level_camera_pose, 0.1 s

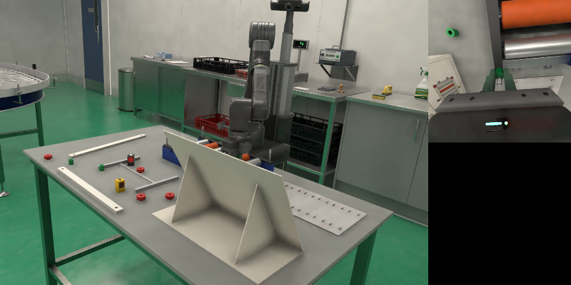R 102 490 1195, 0 100 1, 71 -1 70, 18. Base. Camera 569, 2 31 95, 100 -6 0
R525623549500600501571499570018 B500500500

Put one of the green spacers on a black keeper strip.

R525623549500600501571499570033
